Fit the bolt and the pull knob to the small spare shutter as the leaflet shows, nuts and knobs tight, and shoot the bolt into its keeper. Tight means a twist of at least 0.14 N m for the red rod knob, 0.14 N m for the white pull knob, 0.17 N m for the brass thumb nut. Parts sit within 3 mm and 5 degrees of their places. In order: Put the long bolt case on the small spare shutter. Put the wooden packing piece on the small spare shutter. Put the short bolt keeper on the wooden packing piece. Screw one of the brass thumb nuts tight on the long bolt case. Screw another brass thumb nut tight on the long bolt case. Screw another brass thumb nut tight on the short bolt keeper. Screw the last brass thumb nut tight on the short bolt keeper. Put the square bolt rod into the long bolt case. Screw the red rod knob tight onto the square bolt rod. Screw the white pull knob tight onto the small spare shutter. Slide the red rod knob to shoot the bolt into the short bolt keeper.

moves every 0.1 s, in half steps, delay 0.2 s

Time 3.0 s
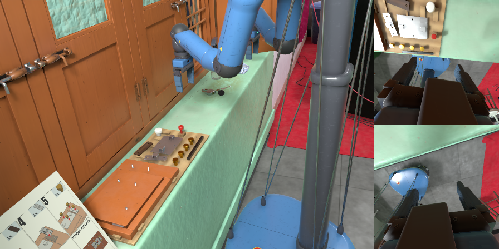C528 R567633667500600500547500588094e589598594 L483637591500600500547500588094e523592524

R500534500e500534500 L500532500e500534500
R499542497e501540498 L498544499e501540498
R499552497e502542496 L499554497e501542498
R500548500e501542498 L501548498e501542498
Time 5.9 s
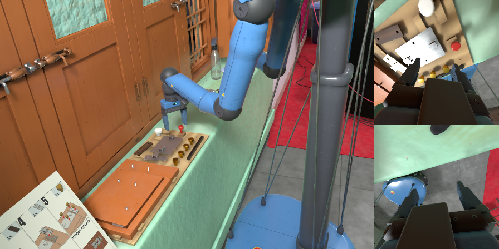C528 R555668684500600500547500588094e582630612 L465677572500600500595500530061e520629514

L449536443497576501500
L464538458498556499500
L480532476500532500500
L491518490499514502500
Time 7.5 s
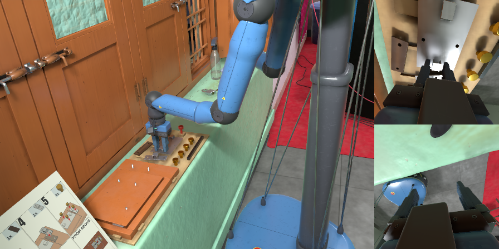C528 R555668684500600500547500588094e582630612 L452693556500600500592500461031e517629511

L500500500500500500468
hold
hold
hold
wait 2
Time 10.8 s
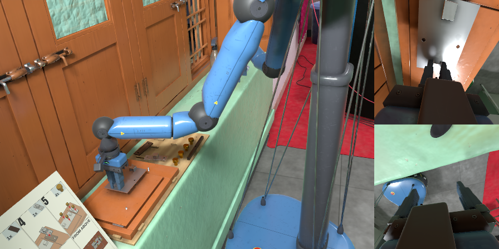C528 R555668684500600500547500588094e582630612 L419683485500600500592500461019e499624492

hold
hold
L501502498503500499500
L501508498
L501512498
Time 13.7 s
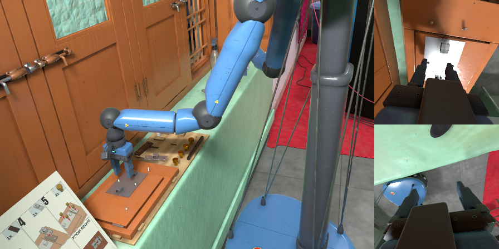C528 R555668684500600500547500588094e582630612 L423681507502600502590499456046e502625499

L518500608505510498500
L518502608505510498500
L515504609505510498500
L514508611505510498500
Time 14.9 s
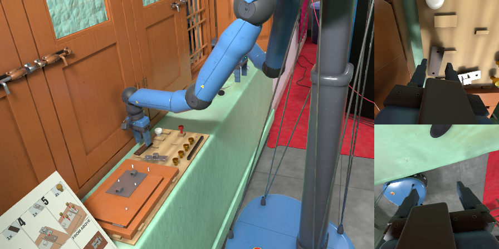C528 R555669684500600500547500588094e582630612 L432688567506599508581500441046e496618521

hold
L500500500
L500502500
L501512503
L501520503
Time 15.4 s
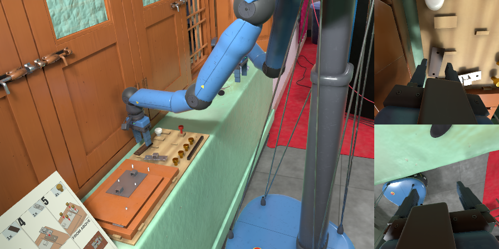C528 R555668684500600500547500588094e582630612 L432689567506599508581500441046e496618521

L501522503
L501518503
L501512503
L501508503
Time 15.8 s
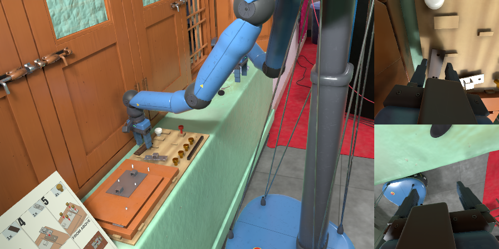C528 R555668684500600500547500588094e582630612 L432693567506599508581500441046e496618522

hold
hold
L500500500500498500460
L501500498500498500460
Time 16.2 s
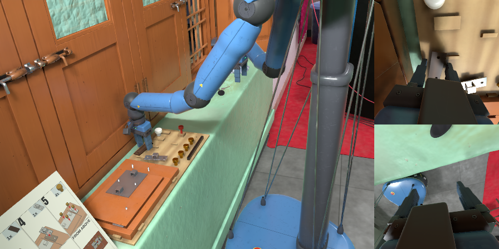C528 R555668684500600500547500588094e582630612 L432694568506599508581500441046e495617522

L500500500500500500460
L500500500
L500498500500500500465
hold
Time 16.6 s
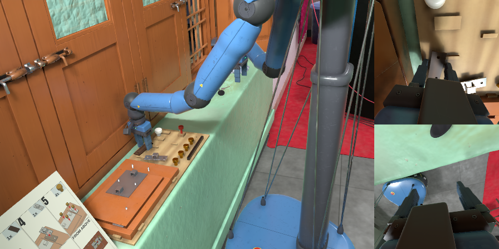C528 R555668684500600500547500588094e582630612 L432695568506599508581500441031e495617522

hold
hold
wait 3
L500486500
L500472496500494500500
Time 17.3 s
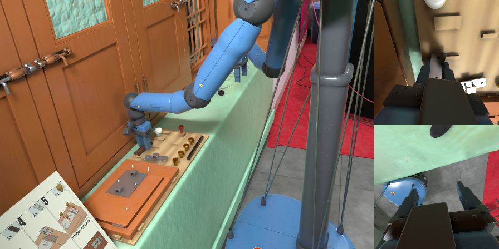C528 R555668684500600500547500588094e582630612 L432694568506599508581500441031e495617522

L498466471498470499500
L498466445495444498500
L500474430493426495500
L500484426492414494500
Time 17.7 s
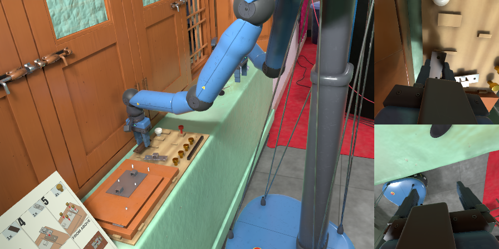C528 R555669684500600500547500588094e582630612 L432688561505600508592499461031e499621518

L501490424491408496500
L500492426490408498500
L497494427492408499500
L495494426494408499500
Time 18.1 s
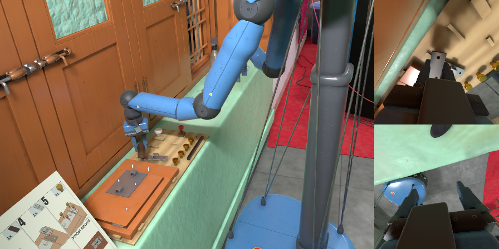C528 R555668684500600500547500588094e582630612 L432685545503600505596496528031e504625511

L495494421493408501500
L496498420493414501500
L497504431496436500500
L498506449497458501500
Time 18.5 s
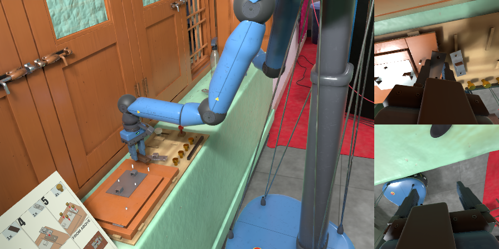C528 R555668684500600500547500588094e582630612 L431684528501600501556499583031e507627505

L499504473499480502500
L501502492500494500500
hold
hold
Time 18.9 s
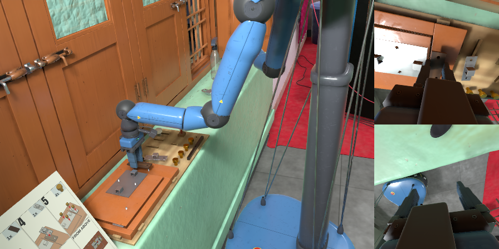C528 R555668684500600500547500588094e582630612 L431685521500600501539499592031e509628502

L499502502
L500506500499502502500
L500510500
L500512500
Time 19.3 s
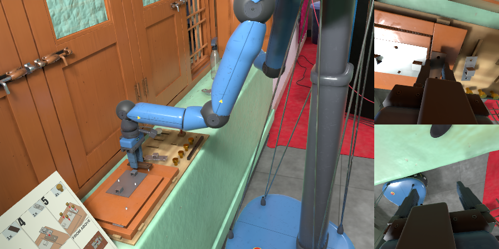C528 R555668684500600500547500588094e582630612 L431686521500600500539500592031e509628503

L500514500
L500516500
hold
hold
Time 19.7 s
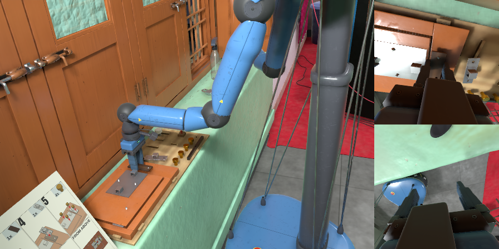C528 R555668684500600500547500588094e582630612 L431689521500600500540500592031e509628503

L500500500500500500514
L500502500500500500504
L502502501
hold
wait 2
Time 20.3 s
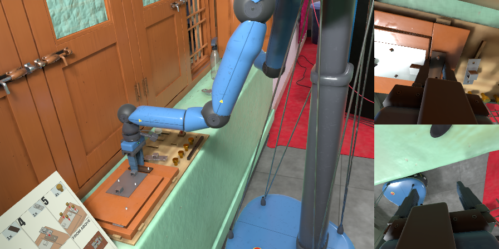C528 R555668684500600500547500588094e582630612 L431689522499600500540500592043e509628503

hold
hold
hold
L501488498
L502474501500502500500
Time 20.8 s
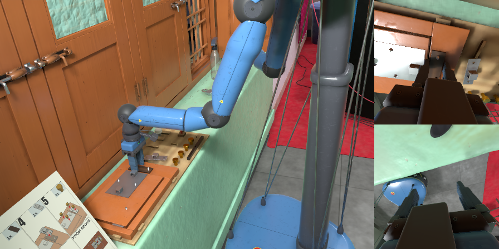C528 R555668684500600500547500588094e582630612 L431689521499600500540500592034e509628503

L510472513500518500500
L520478529500540500500
L528486541500564500500
L533494549501582498500
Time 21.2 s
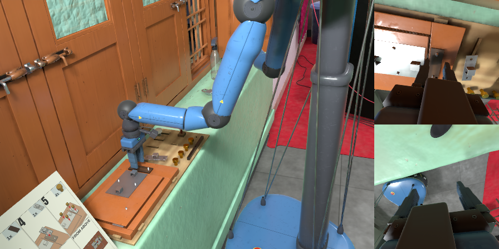C528 R555668684500600500547500588094e582630612 L433684523499600500549500587035e511628503

L534500548501588498500
L533504545500590500500
L533506545500590500500
L535510546500586500500
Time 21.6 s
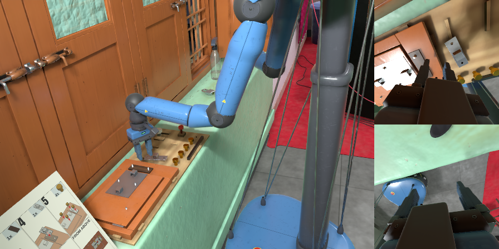C528 R555668684500600500547500588094e582630612 L440683533500600500590500543035e515629505

L529514539500566500500
L519516526500544500500
L510510513501522498500
hold
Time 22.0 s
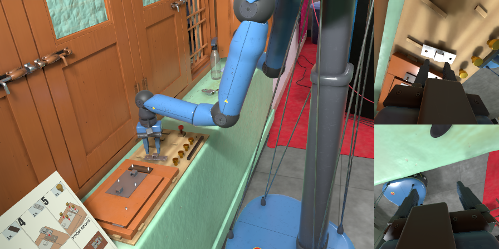C528 R555668684500600500547500588094e582630612 L446686542500600500599500488035e518630506

hold
L500500500
L500502500
L499512502
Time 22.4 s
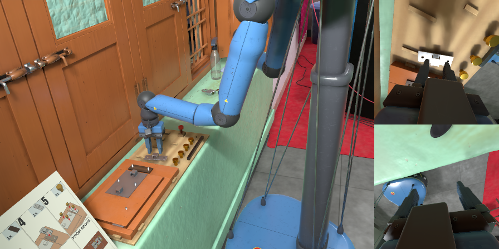C528 R555668684500600500547500588094e582630612 L447687543501600500598499482035e518630507

L497522503
L497524503
L497518501
L498512499
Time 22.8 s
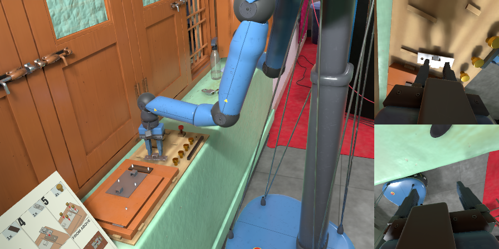C528 R555668684500600500547500588094e582630612 L447690544501600500598499482035e517630507

L500508500
L500504500
hold
hold
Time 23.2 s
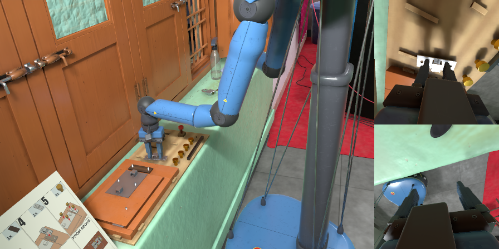C528 R555668684500600500547500588094e582630612 L446693544501600500598499482035e517630507

L500500500499500502465
hold
hold
hold
hold
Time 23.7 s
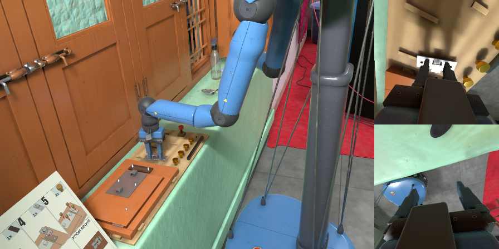C528 R555668684500600500547500588094e582630612 L446693544500600500598500482034e517630507

hold
hold
hold
L501486498
L499470493500502500500
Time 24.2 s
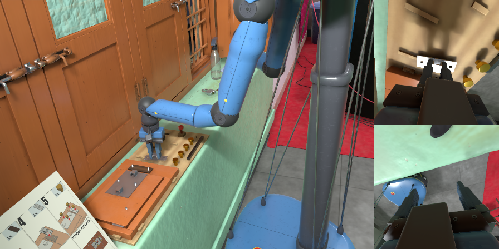C528 R555668684500600500547500588094e582630612 L446693544500600500598500482021e517630507

L485458469500510500500
L468454442500518500500
L457462418500522500500
L454476406500524500500
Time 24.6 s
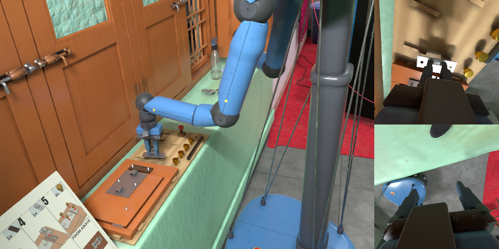C528 R555668684500600500547500588094e582630612 L443685537500600500597500475021e516630505

L463492420498520499500
L475504448498512499500
L487506475
hold
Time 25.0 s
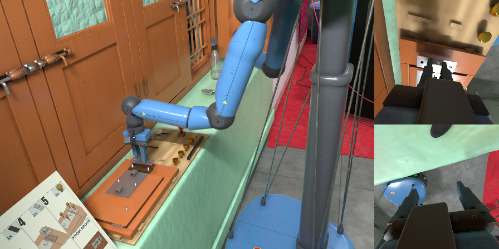C528 R555668684500600500547500588094e582630612 L435683520501600500592499462021e512629502

hold
L502500501
hold
hold
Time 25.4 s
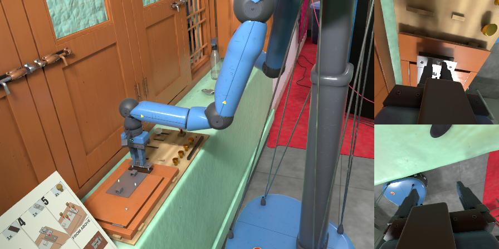C528 R555668684500600500547500588094e582630612 L434683520500600500592500461021e512629502

L498502499
L498506499500502500500
L498510499
L498514499
L498516499
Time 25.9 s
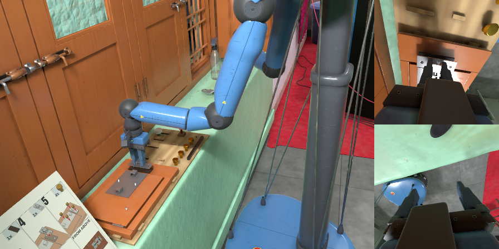C528 R555668684500600500547500588094e582630612 L434684520500600500592500461021e512629502

L500518500
L500510500
L500502500
hold
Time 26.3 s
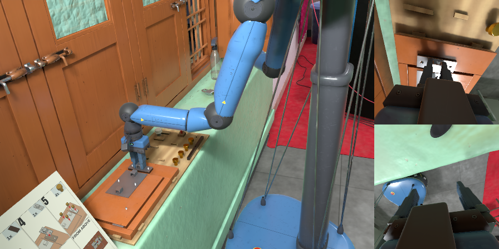C528 R555668684500600500547500588094e582630612 L434688519500600500592500461021e511629502

hold
L500502500500500500514
L500502500500500500508
hold
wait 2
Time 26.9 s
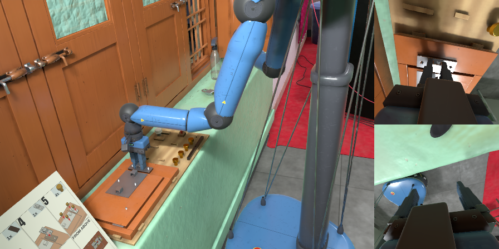C528 R555668684500600500547500588094e582630612 L434688519500600500592500461029e511629502

hold
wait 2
L500484500
L504470502500498500508
L520466509500484500500
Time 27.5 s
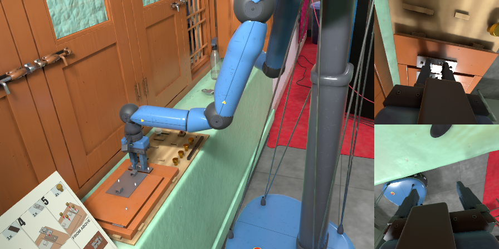C528 R555668684500600500547500588094e582630612 L434688519500600500592500461029e511629502

L542468514500466500500
L563476521500442500500
L578484526500422500500
L581492529500412500500
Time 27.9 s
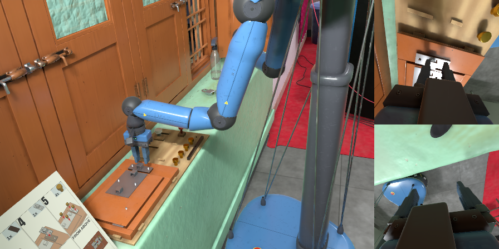C528 R555668684500600500547500588094e582630612 L440681522500600500598500479036e519631501

L577498528502408501500
L577510529503410499500
L573522528501418498500
L552530521501438498500
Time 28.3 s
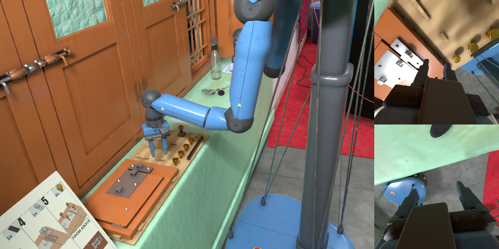C528 R555668684500600500547500588094e582630612 L457679528499600500590501544037e533633498

L528534510501462498500
L512522503501482498500
L504508502
hold
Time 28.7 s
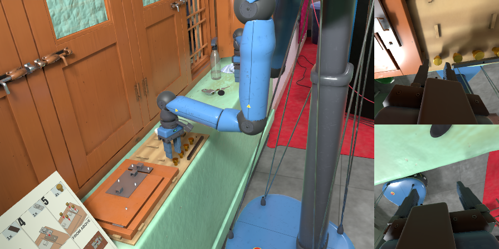C528 R555668684500600500547500588094e582630612 L467686532500600500566500575037e538633496

hold
L501510498
L503522499
L503524499
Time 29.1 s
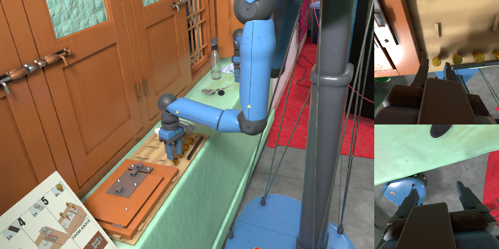C528 R555668684500600500547500588094e582630612 L467686532500600500565500576037e538633496

L503518499
L501514498
L500510500
hold
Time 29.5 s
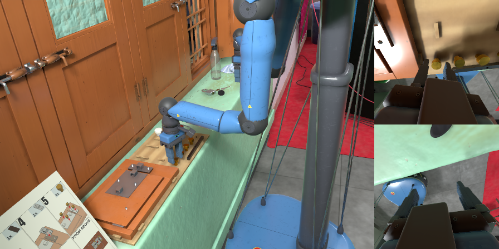C528 R555668684500600500547500588094e582630612 L468691532500600500565500576037e539633496

hold
L500498500500500500462
hold
hold
hold
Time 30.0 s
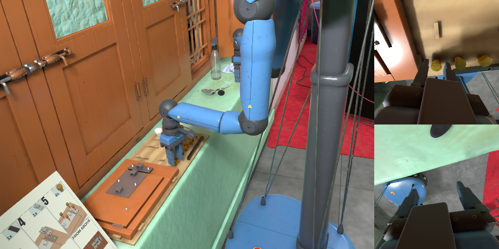C528 R555668684500600500547500588094e582630612 L468692532500600500565500576037e539633496

hold
hold
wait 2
L500486500
L497470497500496500500
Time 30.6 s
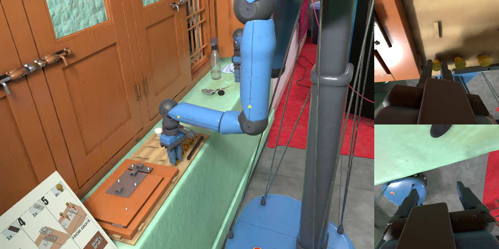C528 R555668684500600500547500588094e582630612 L468692532500600500565500576023e539633496

L487462485500478500500
L475462472500454500500
L463470460500430500500
L456478452500414500500
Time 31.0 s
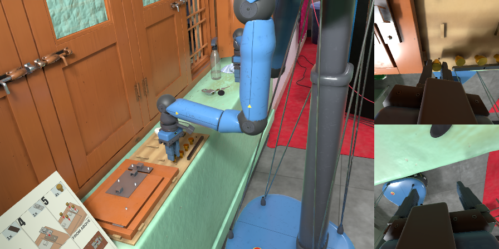C528 R555668684500600500547500588094e582630612 L465685529500600500551500586023e538633496

L454484451500406500500
L457488455498404499500
L461490459498404499500
L463490460499404502500
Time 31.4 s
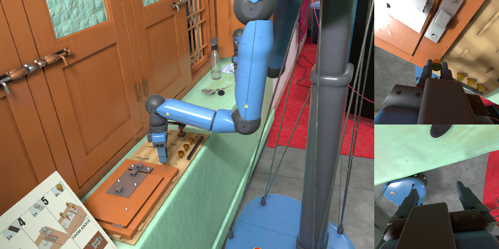C528 R555668684500600500547500588094e582630612 L455681518500600501483499599023e531633498

L461492459499404502500
L461494459500406500500
L460494456500404500500
L457494453498404499500
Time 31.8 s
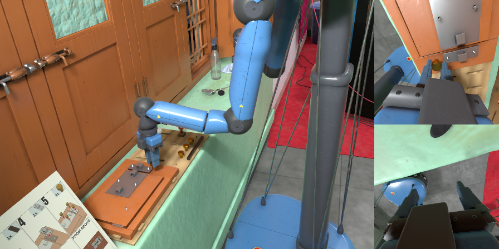C528 R555668684500600500547500588094e582630612 L447679509500600501422500562023e525632497

L455496449498406499500
L453500447500410500500
L459504454499430502500
L470508465499454502500
